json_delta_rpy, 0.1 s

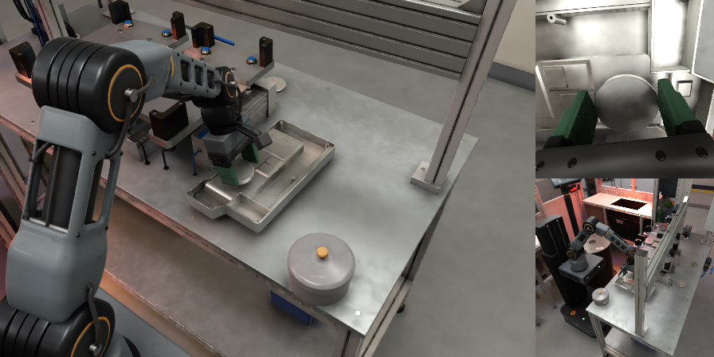R 524 64 74, 1 -28 -96, -100 -7 1, 69. Camera 0 -375 750, 57 40 -72, 57 -82 0

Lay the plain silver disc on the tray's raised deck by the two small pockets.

{"arm": {"position": {"x": 0.2, "y": 0.1, "z": -5.0}, "grip": 0.63}}
